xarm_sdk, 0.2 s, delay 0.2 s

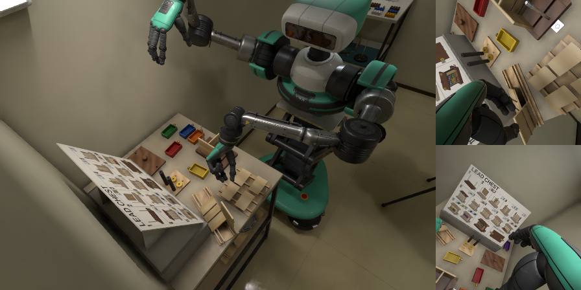R 472 -282 1298, 0 0 -100, 100 0 0, 96, tips 15 -12 123, 21 106 124, 4 106 125, -13 107 122, -28 104 102. L 572 -12 970, 37 59 -72, -26 81 53, 21, tips 15 -29 124, 23 -64 126, 6 -65 125, -10 -40 66, -21 -39 59. Base. Camera 862 297 1672, -41 -48 -78, -67 74 -9
right.set_servo_cartesian([472.4, -281.6, 1298.5, -180.0, 0.1, 90.0])
right.set_gripper_position(850)
right.move_thumb(15.0, -12.0, 123.1)
right.move_index(21.1, 105.6, 124.2)
right.move_middle(3.9, 106.2, 125.3)
right.move_ring(-12.6, 106.7, 121.6)
right.move_little(-28.1, 104.4, 102.2)
left.set_servo_cartesian([571.6, -12.2, 969.6, 143.7, 27.1, 179.3])
left.set_gripper_position(182)
left.move_thumb(15.2, -29.0, 124.0)
left.move_index(23.4, -64.4, 125.5)
left.move_middle(6.2, -64.8, 125.0)
left.move_ring(-10.1, -40.2, 66.0)
left.move_little(-21.2, -39.3, 59.4)
base.move(0.0, 0.0, 0.0)

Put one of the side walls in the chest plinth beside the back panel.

right.set_servo_cartesian([472.0, -281.5, 1298.8, -180.0, 0.2, 90.0])
left.set_servo_cartesian([571.6, -10.1, 969.7, 137.4, 25.2, 163.4])
left.set_gripper_position(186)
left.move_thumb(15.3, -28.8, 124.0)
left.move_index(23.4, -64.6, 125.6)
left.move_middle(6.2, -65.0, 125.0)
left.move_ring(-9.9, -40.2, 65.7)
left.move_little(-21.3, -39.4, 58.9)
base.move(0.1, 0.0, 0.0)
